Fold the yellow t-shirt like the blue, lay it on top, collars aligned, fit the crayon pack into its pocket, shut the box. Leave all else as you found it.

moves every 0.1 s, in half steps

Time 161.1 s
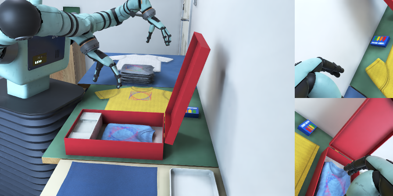C524 R467586471499600501590501456081t513490603i518589604m503589605e427525410 L513571562499600500410500544081t513510603i518411604m503411605e456554633

R497498500 L497496500
B498499505
B493497517
B486494533
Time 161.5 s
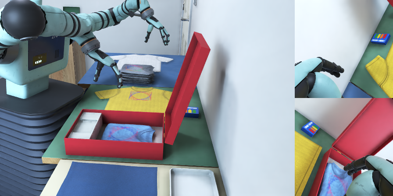C524 R467587474499600501591502459081t513490603i518589604m503589605e428525412 L510571567499600500409499541081t513510603i518411604m503411605e452554635

B480491548
B475488558
B473487564
B472486567
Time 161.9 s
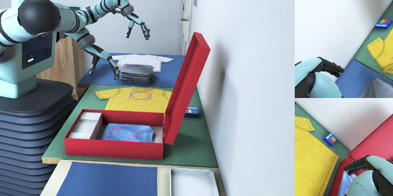C524 R460586491499600500597501476081t513490603i518589604m503589605e435525421 L485571590500600499403500523081t513510603i518411604m503411605e420554645

B473487564
B477489556
B482491544
B488494530
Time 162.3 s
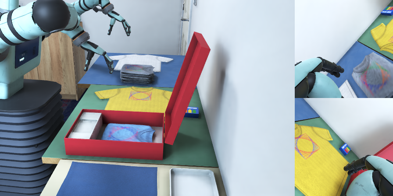C524 R454586503499600500600501492081t513490603i518589604m503589605e439525432 L462571606500600499400500508081t513510603i518411604m503411605e387554650

B494498514
hold
hold
hold
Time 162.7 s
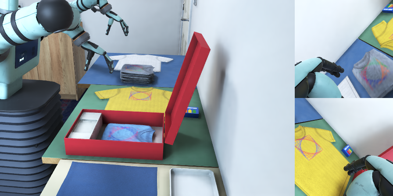C524 R454587505499600500600501493081t513490603i518589604m503589605e440525434 L461571607499600499400499506081t513510603i518411604m503411605e382554651

hold
hold
hold
hold
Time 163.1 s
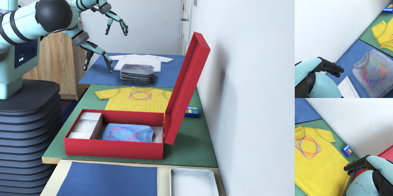C524 R453586505499600500600501493081t513490603i518589604m503589605e440525434 L461571607500600499400500507081t513510603i518411604m503411605e382554651

hold
hold
R494500499503502503500
R488504504508502509500
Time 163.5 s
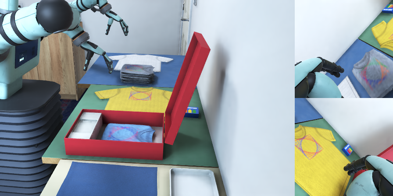C524 R453587505497600501600503492081t513490603i518589604m503589605e440525434 L461571607499600499400500507081t513510603i518411604m503411605e382554651

R482510509513504516500e502512493
R477514513516508523500e503518495
R469514519521512532500e507532492
R462516526526514538500e507538487
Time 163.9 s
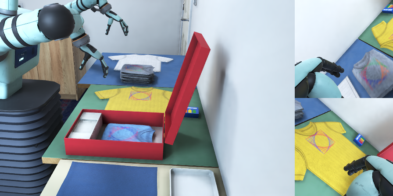C524 R446590510477596516596525487081t513490603i518589604m503590605e441530432 L461571607499600499400500507081t513510603i518411604m503411605e382554651

R457512532533518545500e504540486
R452502539538524554500e503546482
R449492546542530561500e503554482
R450478550546534571500e500560477
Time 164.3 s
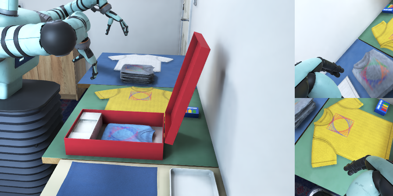C524 R435590520447570548572567483081t513490603i518589604m503590605e442540429 L461571607499600499400500507081t513510603i518411604m503411605e382554651

R456458553550540578500e497564474
R470436552553548586500e493570472
R492418547554552596500e487574472
R519402536555556604500e482576471
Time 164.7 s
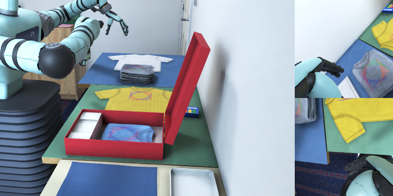C524 R430572533446504584508600501081t513490603i518589604m503590605e441554424 L461571607500600499400500507081t513510603i518411604m503411605e382554651

R551392518554560613500e476580470
R586392495554562621500e471584470
R620402468554562628500e465584472
R650426438556560634500e459584471
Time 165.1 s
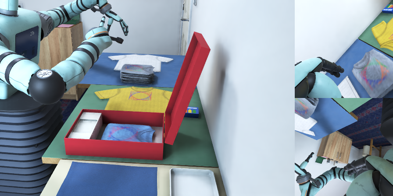C524 R455548531516449585437560548081t513490603i518589604m503590605e435569417 L461571607499600499400500507081t513510603i518411604m503411605e382554651

R674456414558562633500e458580480
R687488404557566629500e467568491
R668516419549562625500
R634538446542548623500
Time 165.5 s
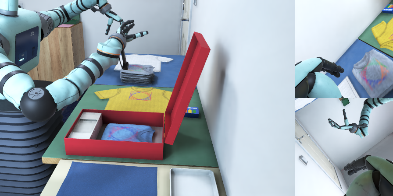C524 R497549512588481544452473584081t513490603i518589604m503590605e429581414 L461571607499600499400500507081t513510603i518411604m503411605e382554651

R604550463542542620500
R579564465541544616500e517486517
R557574462539546610500e517480515
R538576462537548601500e518480516
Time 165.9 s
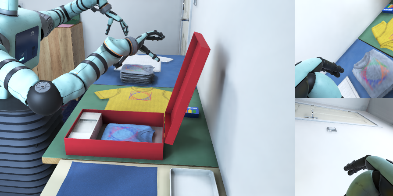C524 R513567504584551519523435573081t513490603i518589604m503590605e432578417 L461571607499600499400500507081t513510603i518411604m503411605e382554651

R520578461534548593500e518482516
R503572462529550584500e517480515
R490564465522550575500e517478515
R482554465516548564500e514478514
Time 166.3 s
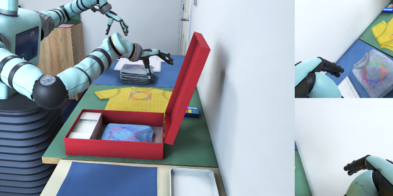C524 R513585495544589509580456541081t513490603i518589604m503590605e435574420 L461571607499600499400499507081t513510603i518411604m503411605e382554651

R475546466511546555500e514480514
R472536468505544547500
R472526471501540540500
R474518474501534533500
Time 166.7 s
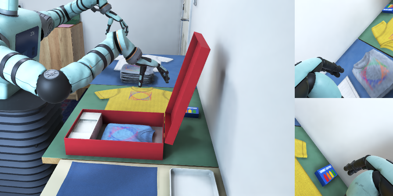C524 R506594489514599504598486511081t513490603i518589604m503590605e438571422 L461571607499600499400499507081t513510603i518411604m503411605e382554651

R477512478497528525500
R479508481495522519500
R485504484497518515500
R488500489498512510500
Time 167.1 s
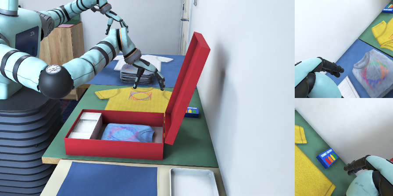C524 R502596485500600501600500495081t513490603i518589604m503590605e439568423 L461571607499600499400500507081t513510603i518411604m503411605e382554651

R492500493498506504500
hold
R497496497
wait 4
R496496498
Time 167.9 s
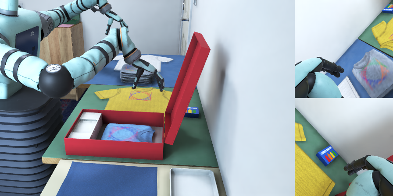C524 R502596484499600500600501494081t513490603i518589604m503590605e439568424 L461571607499600499400499507081t513510603i518411604m503411605e382554651

R495494497
hold
hold
hold
hold
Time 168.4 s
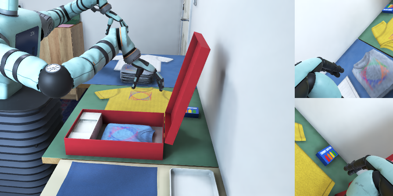C524 R501596484499600500600501494081t513490603i518589604m503590605e439567423 L461571607499600499400499507081t513510603i518411604m503411605e382554651

Re501500502 Le512518498
Le523538497
Le523540497
Rt500503501i500496501m500496500 L501498494t500497501i500503501m500504500e526530494
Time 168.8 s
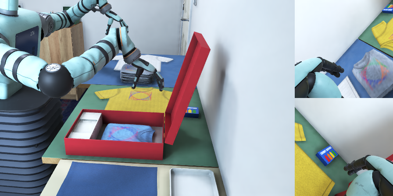C524 R501596484499600500600501494081t513490603i518588605m503589605e439567423 L461571607500600499400500507081t513510603i518412604m503411605e387562650

R499500498t500509501i500491501m500490500 L508500478t500491501i500509501m500509500e529502495
R502502496t500512501i500488501m500488500 L520502458t500488501i500511501m500512500
R505504493t500512500i500488500m500488500e500504503 L535506438t500488500i500512500m500512500e545442492
R507508492501500502500t500510500i500491500m500490500e498510504 L545512425t500490500i500510500m500511500e559432484
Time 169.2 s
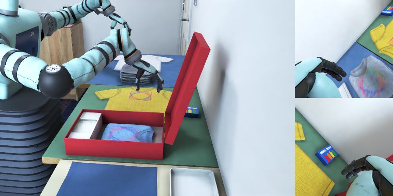C524 R503597483499600500600501494060t513503605i518575606m504576605e439568423 L468573597499600500400499507060t513497605i518425606m503424605e393555649

R505510493t500505500i500497500m500497500e499512506 L549516427t500495500i500503500m500502500e569456478
R505512493t500502500m500499500 L549518433t500498500m500501500e586512472
R505512493t500504500i500498500m500499500 L549524430t500497500i500501500m500501500
R507512492t500514499i500491500m500495500 L549530430t500487499i500509499m500506499
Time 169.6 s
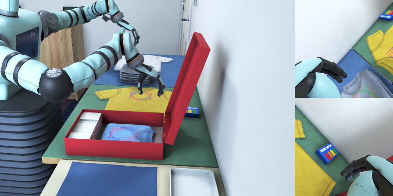C524 R504600482499600500600501494052t513508605i518571606m504573605e439570423 L479579582499600500400499506052t513492605i518428606m504427605e411554643

R507512492t499500500i500501500m500499500 L547530434t499500500i500499500m500501500
R504514492t500497500i500501500m500499500 L542530438t500502500i500499500m500501500
R502516493t500494500 L542534443i500498500
R503518495 L543538448
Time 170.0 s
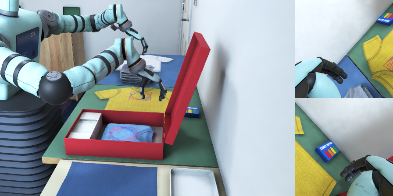C524 R506605481499600500600502494050t513508605i518571606m504571605e438572423 L490587570499600500400499507050t513491605i518429605m504429605e427563633

R506516495 L543538455
R506516495 L544540459
R503518495 L546544461
R503520495 L548548464
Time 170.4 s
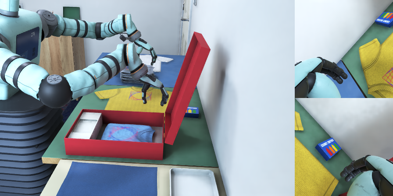C524 R508609480498600500600502494050t513508604i518571606m504571605e438575424 L501597561499600500400499507050t513492605i518430605m504429605e435572623

R503522495 L546554465500500497500
R503524495 L545560467
R502526493 L545566467
R502524493 L540564470
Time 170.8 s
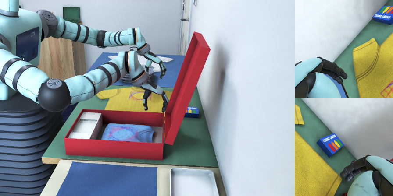C524 R509615479498600500600502494050t513508604i518571606m504571605e437578424 L511610554499600500400499507050t513492605i518430605m504429605e440580613

R503520495 L529552479
R503514497 L518534488
L506516495
L499504498
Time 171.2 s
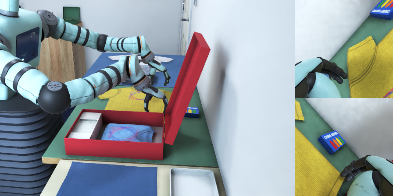C524 R510618478499600500600501494050t513508604i518571606m504571605e436579424 L515617552500600500400500506050t513492605i518430605m504429605e441584608

hold
hold
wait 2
L497494500
L497492500
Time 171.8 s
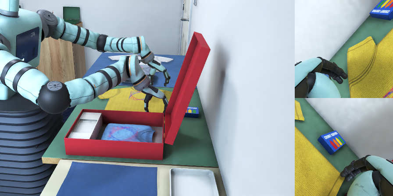C524 R510618478499600500600501494050t513508604i518571606m504571605e436579424 L515617552500600500400500506050t513492605i518430605m504429605e441584608

hold
L497496500
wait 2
R497502500 L497502500
R496510498500502497500 L498508501
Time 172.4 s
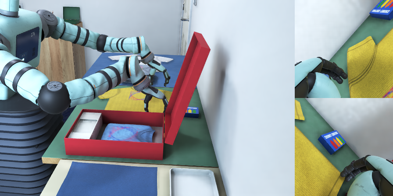C524 R510619478499600500600501493050t513508604i518571606m504571605e436580424 L515618552500600500400500507050t513492605i518430605m504429605e441585608

R497514497 L498512501
R497514497500500497500 L498514501498500501500
R497514500 L500514500
R497514500499500498500 L498514501
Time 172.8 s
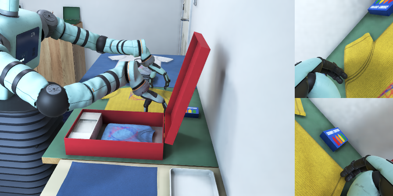C524 R510623478501600500600499493050t513508604i518571606m504571605e435582424 L515621552499600499400499507050t513492605i518430605m504429605e441586607

R497508500 L498510501
hold
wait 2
R497498500 L498498501
R497502500 L498500501
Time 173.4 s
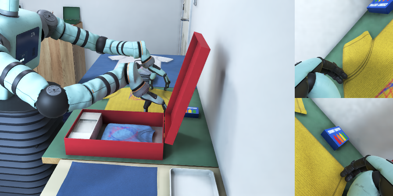C524 R510624478501600500600499493050t513508604i518571606m504571605e435583424 L516623552499600499400499507050t513492605i518430605m504429605e440587607

R499504498 L497502500
R499502498 L497502500
R497502500 L497502500
R497504500 L497502500
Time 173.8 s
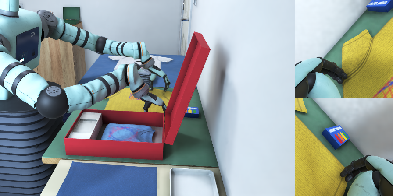C524 R510625478501600500600499493051t513508604i518571606m504571605e435583424 L515624552499600499400499507050t513492605i518430605m504429605e440587607

R497504500 L497502500
L499504498
L499506498
hold
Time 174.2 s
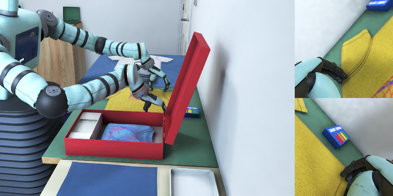C524 R510625478501600500600499493050t513508604i518571606m504571605e435583424 L515625552500600499400500506050t513492605i518430605m503430605e440588607

hold
R500504500t500505500i500497499m500496500 Lt500496500i500504500m500504500
Rt500506500i500491500m500495500 L499504498t500495500i500505500m500505500
Ri500495500m500495500 Li500505500
Ri500495500m500495500 L498502501t500495500i500505500m500505500
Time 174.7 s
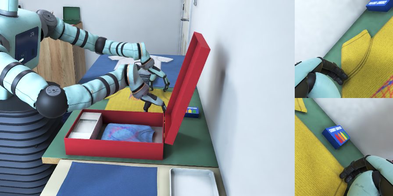C524 R510625478501600500600499493044t512509604i518565605m504567605e435583425 L515625552500600499400500506045t512491605i518432605m504433605e440588607

Ri500496500m500495500 Li500505500m500505500
Rt500505500 L499504498501498502500t500495500i500505500
Rt501509499i500495499
Rt502521496i500488497m500494498 Lt500495500
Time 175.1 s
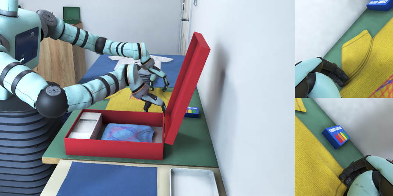C524 R510626478501600500600499493036t513513604i518560605m504562605e435583425 L515624552499600499400499505038t512487605i518436605m504438605e440588607

Rt503531492i499481495m500490498 Lt501498500i500501500
Rm500491498 Lt501486498i500509499m500505499
R497500500t501510498i500493499 Lt502475494i500516497m500508498
Rt499499502i500498501m500497501 Lt502475493i500517496m500509498
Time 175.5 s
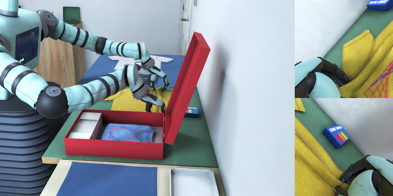C524 R510626478501600500600499493004t514534600i517549603m504554603e435584424 L516625552499600499400499505021t513476603i518442604m504442604e440588607

Rt500505499i500493499m500495500 Lt502477492i499517495m500510498
R497502500t501513495i500488496m500493499 Lt502485494i499513496m500509498
Rt501512496m500493499 Li499512496m500508498
R497502500500500500500t500508498i500492498m500496500 L497502500t501487495i500513496
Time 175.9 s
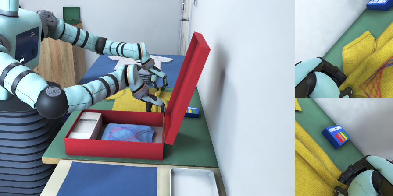C524 R510626478501600500600499493002t515534601i518547604m504549603e435584424 L515625552499600499400499506001t514464600i517450603m503451603e440588607

Rt499504499i499494498m500498500 Lt501489496i500512497m500505500
R497504503t499501500i499495499m500499500 Lt500493498i500509498
Rt499500501i499497500 Lt500497499i500507498m500504500
R497506500t499498501i500498500m500500501 Lt499499500i500505499m500503500
R497506500t499498501 Lt499501501i500503499m500502500
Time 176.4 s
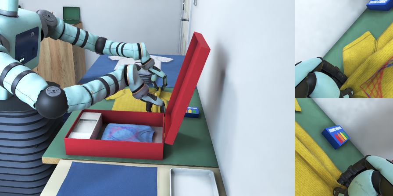C524 R510626478502600500600498493003t514532603i517547605m504548604e435584424 L516625552499600499400499505001t514466602i517451604m503453604e440588607

R497504500t499498501i500499500 Lt499502501i500502500m500501500
Rt499497501 Lt499503501i500501500
Lt499503501
Lt499503501i500500501m500499500
Rt499497501 Lt499503501
Ri501500500 Li500499500
hold
Rt500506498i500495498m500498499 Lt500493498i500504498m501503499
Rt501516494i499488495m500494498 L497504500t502484494i500511496m501506498
Rt503525488i498482492m500491496 Lt503475488i499517493m501509496
